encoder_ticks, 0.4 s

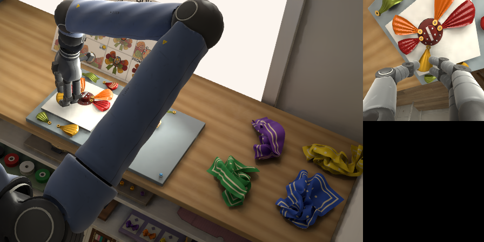R joints 121 12 -114 113 -52 21 -46, 626 133 75, -4 17 -99, -52 -84 -12, 22, tips 0 -20 175, 15 22 178, -15 26 178. Torso joints 555. Camera -436 -730 1416, 63 27 -73, 47 -88 8
3425,2188,746,3332,1455,2290,1530,22,0,-20,175,15,22,178,-15,26,178,555

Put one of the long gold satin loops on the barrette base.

3450,2166,714,3314,1455,2373,1329,7,0,-15,173,15,15,175,-15,19,176,555
